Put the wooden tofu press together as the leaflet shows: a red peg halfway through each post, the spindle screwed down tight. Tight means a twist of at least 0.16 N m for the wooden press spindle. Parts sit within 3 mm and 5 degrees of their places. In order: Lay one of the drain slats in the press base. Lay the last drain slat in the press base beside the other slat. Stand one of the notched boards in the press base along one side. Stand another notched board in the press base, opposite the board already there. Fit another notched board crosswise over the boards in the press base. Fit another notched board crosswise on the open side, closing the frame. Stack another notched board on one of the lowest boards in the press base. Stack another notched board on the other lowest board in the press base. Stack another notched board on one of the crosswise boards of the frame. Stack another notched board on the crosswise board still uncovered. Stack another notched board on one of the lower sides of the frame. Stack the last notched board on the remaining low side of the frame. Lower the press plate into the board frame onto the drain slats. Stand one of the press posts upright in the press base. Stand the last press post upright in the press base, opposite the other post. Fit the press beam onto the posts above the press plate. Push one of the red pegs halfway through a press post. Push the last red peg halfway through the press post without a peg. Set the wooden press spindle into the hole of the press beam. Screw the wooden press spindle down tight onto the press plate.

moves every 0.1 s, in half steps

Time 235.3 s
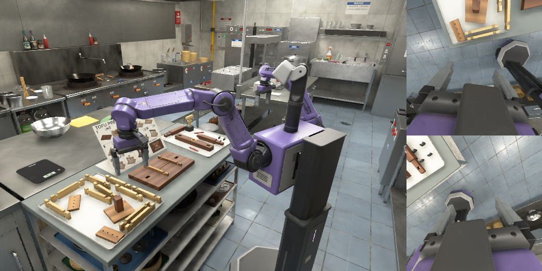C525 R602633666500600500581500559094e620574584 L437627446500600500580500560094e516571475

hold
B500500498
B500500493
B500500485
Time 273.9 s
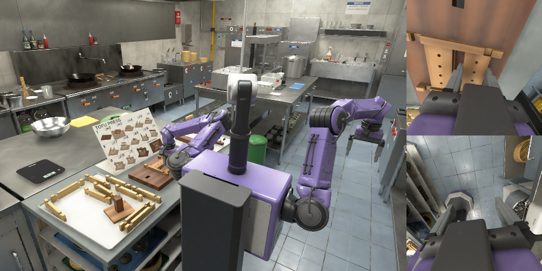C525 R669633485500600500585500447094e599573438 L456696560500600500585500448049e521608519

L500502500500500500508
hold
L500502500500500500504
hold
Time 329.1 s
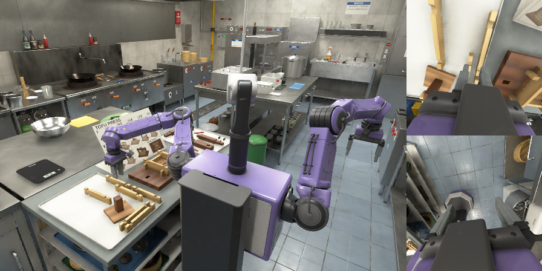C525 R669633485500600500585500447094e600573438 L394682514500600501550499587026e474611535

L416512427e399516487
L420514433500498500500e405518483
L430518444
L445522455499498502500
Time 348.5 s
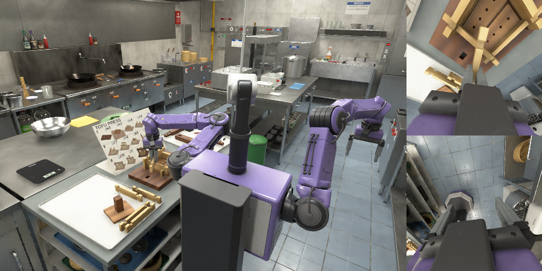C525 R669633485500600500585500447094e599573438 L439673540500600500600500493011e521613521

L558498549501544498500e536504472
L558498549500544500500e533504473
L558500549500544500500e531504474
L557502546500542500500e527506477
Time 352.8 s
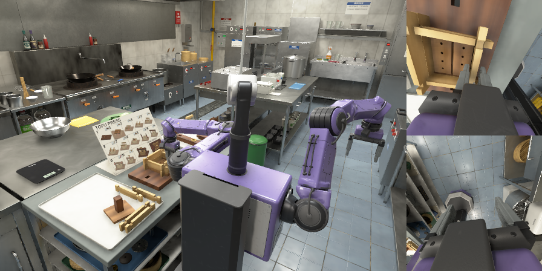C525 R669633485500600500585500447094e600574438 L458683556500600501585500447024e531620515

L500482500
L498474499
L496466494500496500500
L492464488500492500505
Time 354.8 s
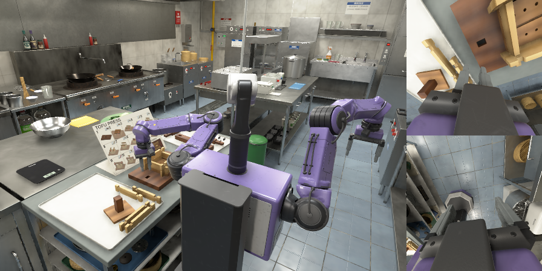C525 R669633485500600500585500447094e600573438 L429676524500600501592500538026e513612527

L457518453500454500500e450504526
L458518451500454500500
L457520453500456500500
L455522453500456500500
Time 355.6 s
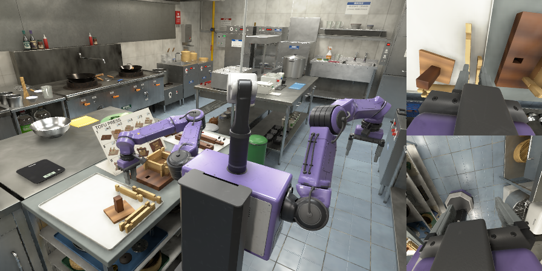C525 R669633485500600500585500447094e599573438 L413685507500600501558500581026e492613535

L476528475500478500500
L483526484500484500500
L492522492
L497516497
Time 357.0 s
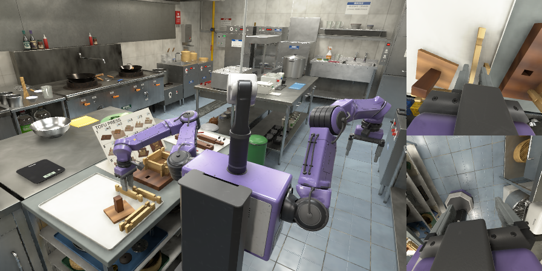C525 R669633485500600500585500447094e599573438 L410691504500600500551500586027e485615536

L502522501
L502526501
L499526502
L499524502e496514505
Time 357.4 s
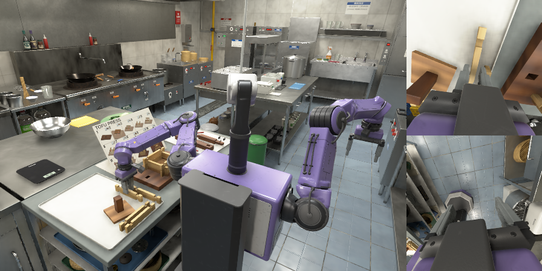C525 R669633485500600500585500447094e599573438 L410696504500600500551500586025e484617536

L498520499
L499514497
L501510498
hold
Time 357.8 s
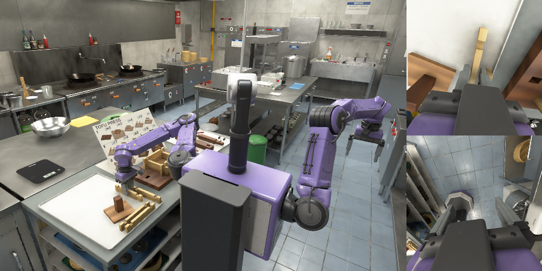C525 R669633485500600500585500447094e599573438 L410699504500600500551500586025e483618537

hold
L500500500
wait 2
L500500500500500500475
hold
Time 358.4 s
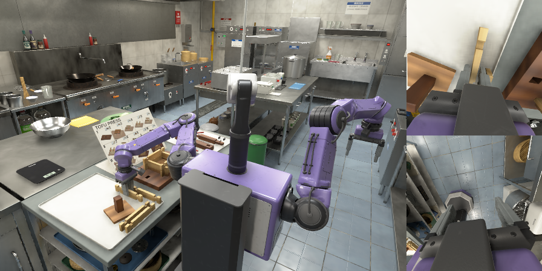C525 R669633485500600500585500447094e599573438 L410699504500600500551500586012e483618537

hold
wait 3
L500494500
L500490500
L500480500
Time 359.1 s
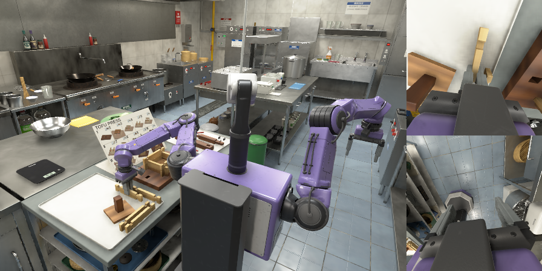C525 R669633485500600500585500447094e599573438 L410698504500600500551500586011e484618537

L500470500
L500458500
L500450500e511486494
L497444501e511486494
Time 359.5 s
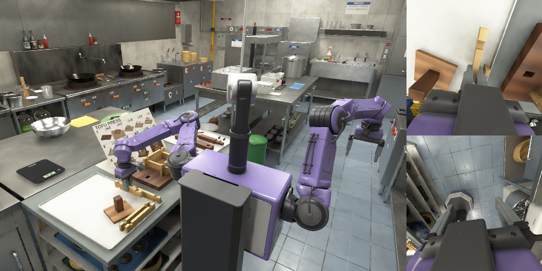C525 R669633485500600500585500447094e599573438 L410693504500600500551500586011e485615536

L497440501e511484494
L496434500500502500500e509478493
L496432500e508476491
L495432502500504500500e507476490
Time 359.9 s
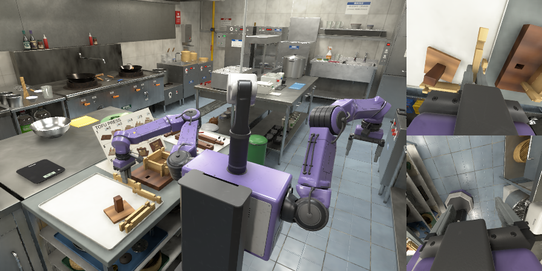C525 R669633485500600500585500447094e599573438 L410682504500600500551500586011e487612535

L497436503e506478492
L497444501500502500500e505480493
L497454501502502501500e505484493
L499468502
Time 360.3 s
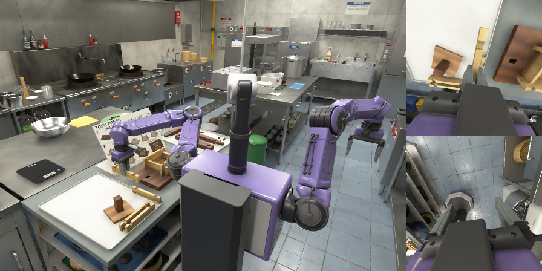C525 R669633485500600500585500447094e599573438 L409670505500600500553500585011e488608533

L499478502
hold
hold
hold
hold
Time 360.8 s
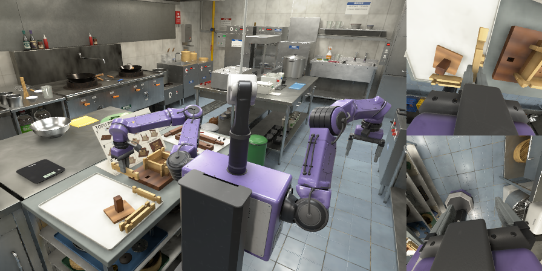C525 R669633485500600500585500447094e600574438 L409667505499600501553500585011e489607533

B506500500
B516500500
B527500501
B538500501
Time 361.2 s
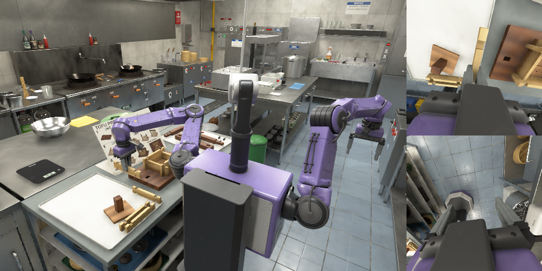C525 R672632489500600501585500447094e603574443 L412667510500600501553499585011e492607538

B547500501
B555500501
B561500502
B566500501
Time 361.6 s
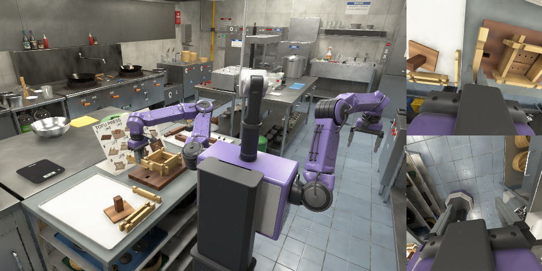C525 R684633509500600500585500447094e614574462 L423667529499600501553499585011e503607557

B568500501
B569500501
B567500501
B563500501
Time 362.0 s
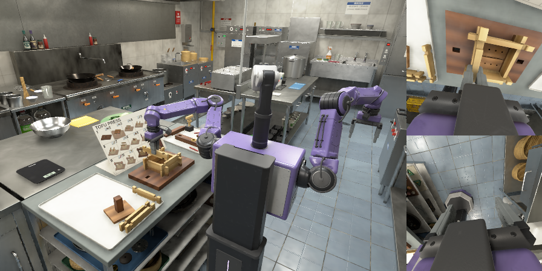C525 R699633535500600500585500447094e629574487 L438667554499600501553500585011e518607582

B557500500
B549500500
B540500500
B530500501
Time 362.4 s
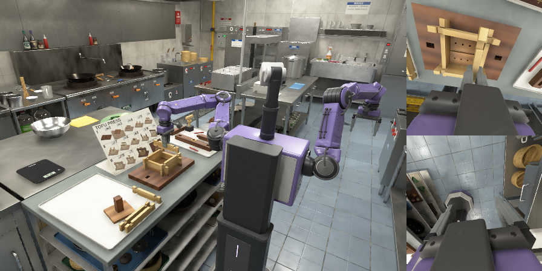C525 R710633554499600500585500447094e640574506 L450667572499600500553500585011e529607600

B520500500
hold
hold
hold
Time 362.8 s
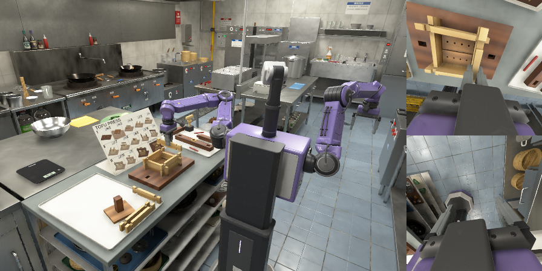C525 R713633558499600500585500448094e643574510 L452667576499600501552500585011e531607604

hold
hold
hold
hold
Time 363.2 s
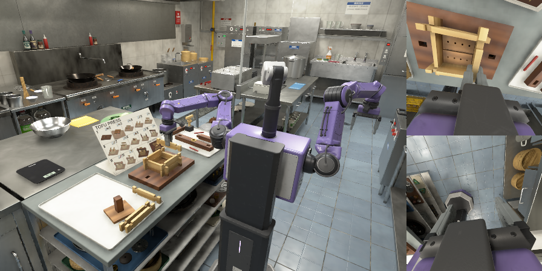C525 R713633558500600500585500447094e643574510 L452667576499600501553500585011e531607604

hold
hold
hold
hold
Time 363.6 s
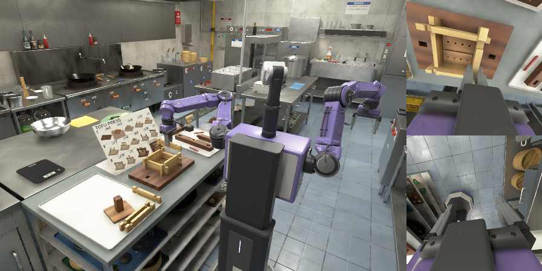C525 R712633557500600500585500447094e643574510 L452667576499600501553500585011e531607604

L500502500
L500504500
L500508500
L499512502
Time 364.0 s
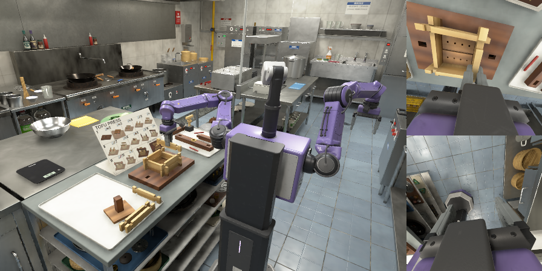C525 R712633557500600500585500447094e643574510 L452668576499600501553500585011e531608604

L499516502
L499518502
L500516500
L500514500
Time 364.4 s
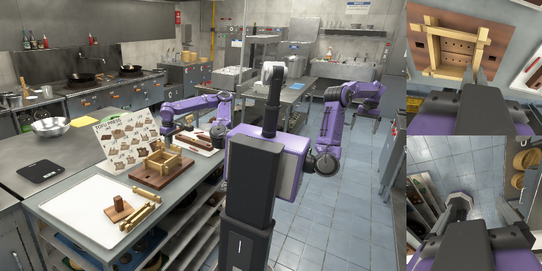C525 R712633557500600500585500447094e643574510 L452671577499600501553500585011e531608605

L500510500
L500508500
hold
hold
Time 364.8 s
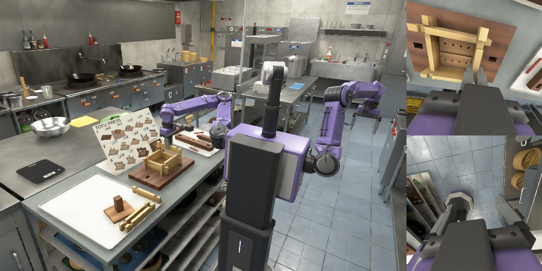C525 R712633557500600500585500447094e643574510 L452673577499600501553500585011e531609605

hold
L500500500
hold
L501504503
L502506501
L502508501
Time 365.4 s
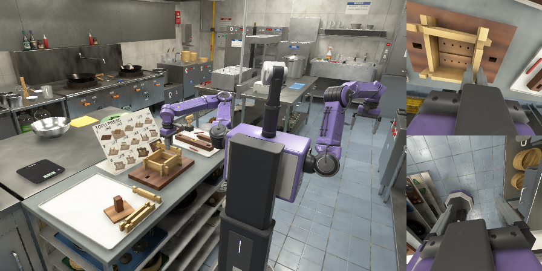C525 R712633557500600500585500447094e643574510 L452674577499600501553500585011e531609605

L502510501500502500500
L500514500
L500516500e496510505
L500516500e496512505
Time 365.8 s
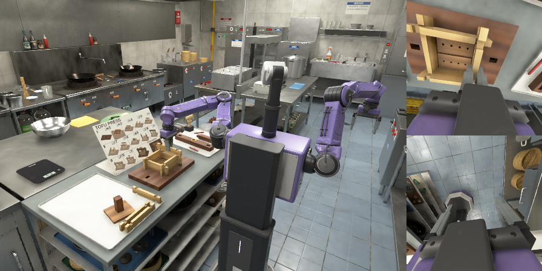C525 R712633557500600500585500447094e643574510 L452676577500600501553500585011e531610605

L500514500
L500514500
L500512500
L500508500
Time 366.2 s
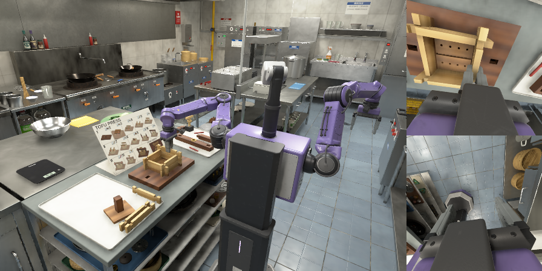C525 R712633557500600500585500447094e643574510 L452678577500600501553500585011e530611606

L500504500
hold
hold
L500502500
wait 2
L500502500500500500514
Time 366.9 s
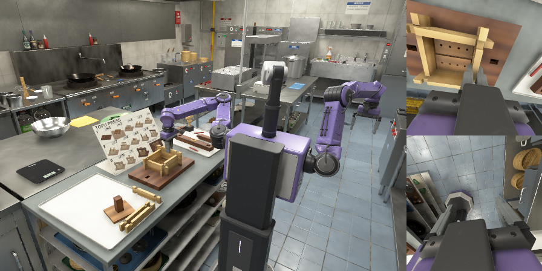C525 R712633557500600500585500447094e643574510 L452679577500600500553500585011e530611606

L500502500500500500513
hold
hold
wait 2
L500496500
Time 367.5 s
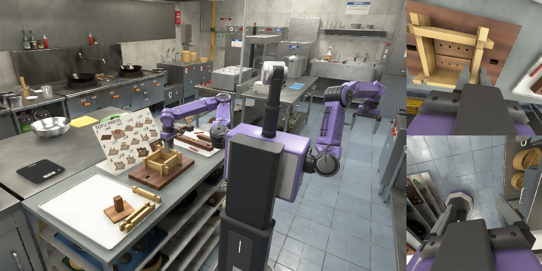C525 R712633557500600500585500447094e643574510 L452679577500600500553500585024e530611606

L500492500
L500482500
L499472497
L498466488
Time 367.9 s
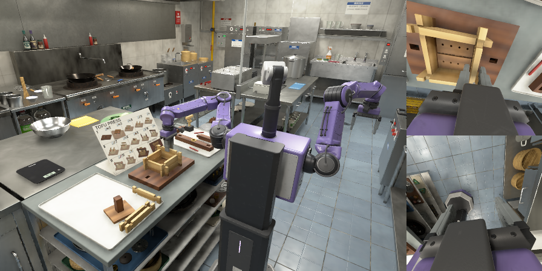C525 R712633557500600500585500447094e643574510 L452676577500600500553500585024e530610605

L494466478500500500505e488492497
L485470459e470494500
L474478439500498500497e449498502
L466488416e426498501
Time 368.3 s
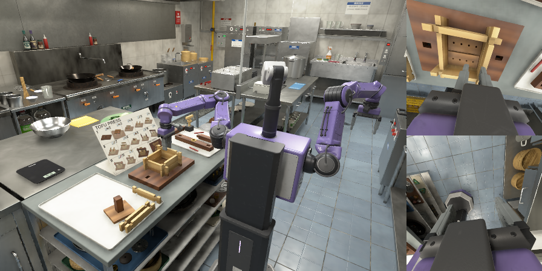C525 R713633557500600500585500447094e643574510 L449671569500600501553500585026e526609605

L461498398e408502497
L458500389e393504491
L458500384500498500500e387508484
L460502385e388510478
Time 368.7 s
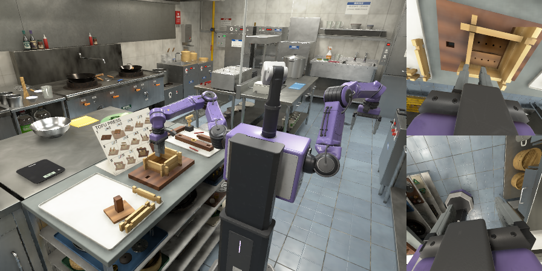C525 R712633557500600500585500447094e643574510 L443670552500600501552499585026e508609604

L464508387e389514470
L467516388e394518463
L472524388497498501500e396524458
L476532388e399532452
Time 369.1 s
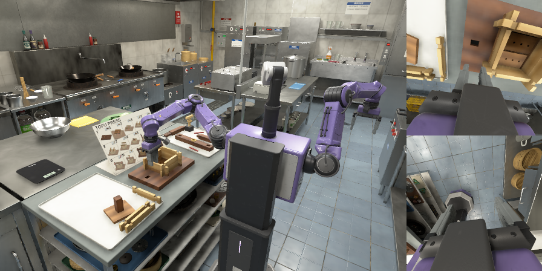C525 R712633557499600500585501447094e643574510 L437673532501600501552499586026e489612597

L481540387
L487546388
L489548393499498502500
L492548407
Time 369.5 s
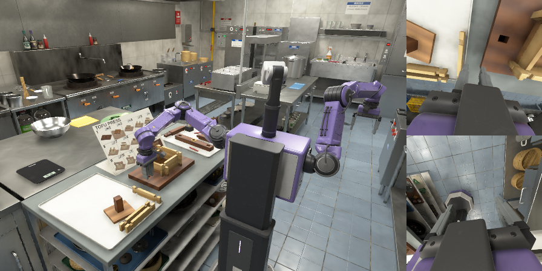C525 R712633557500600500585500447094e643574510 L434681511501600501551499586026e472618587

L491548424
L493542449
L496536468
L498526484
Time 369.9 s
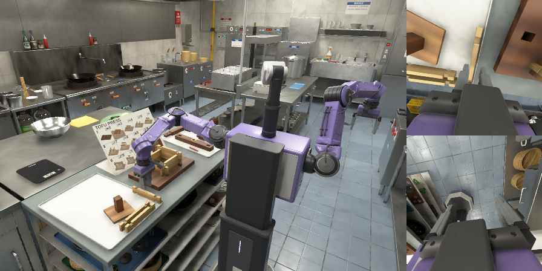C525 R712633557500600500585500447094e643574510 L433688502500600501551499586026e464625580

L499518493
hold
hold
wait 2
L499502502
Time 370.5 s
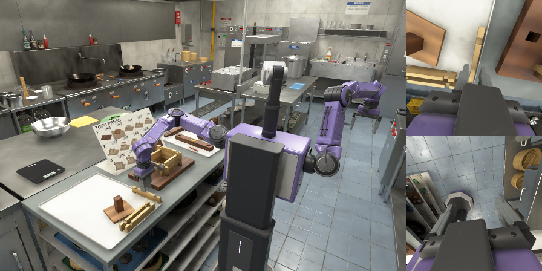C525 R712633557500600500585500447094e643574510 L433690501500600500550500586026e463626579

L499504502
L497508501
L498512499
L498516499
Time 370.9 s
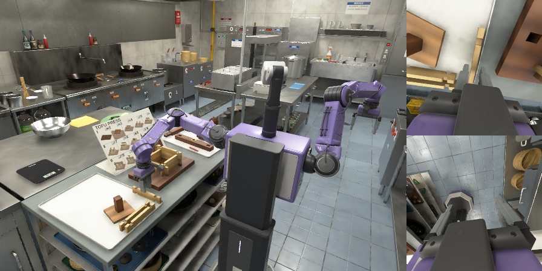C525 R712633557500600500585500447094e643574510 L433691502500600500550500586026e463626579

L498522499498498499500
L500526500
L500528500
L501524498
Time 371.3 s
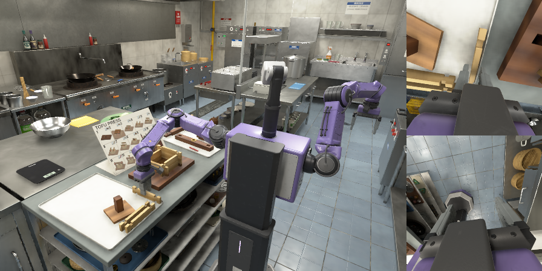C525 R712633557500600500585500447094e643574510 L432695501500600500550500587026e463626578

L501522498
L501514498
L500510500
hold
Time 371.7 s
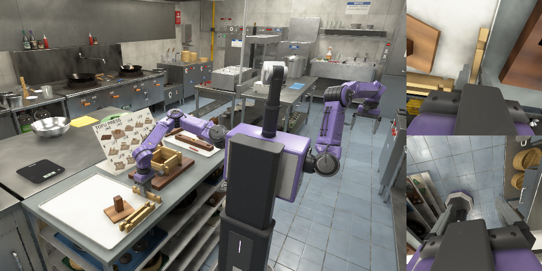C525 R712633557500600500585500447094e643574510 L432698501500600500550500587026e463627578

hold
hold
L500500500500500500474
hold
